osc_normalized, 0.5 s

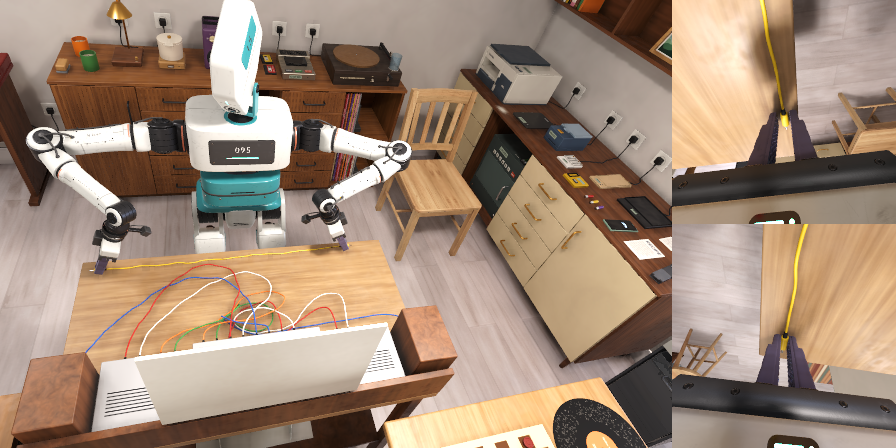R 314 -457 16, 1 -42 -91, 100 2 0, 11. L 294 355 16, -1 43 -90, -100 -3 0, 19. Base. Camera 1222 -79 1151, -65 27 -71, 23 96 16

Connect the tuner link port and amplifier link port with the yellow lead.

[0.000, 0.000, 0.000, -0.003, -0.004, 0.001, 0.99, 0.000, 0.000, 0.000, 0.000, 0.000, 0.000, 0.99, 0.000, 0.000, 0.000]
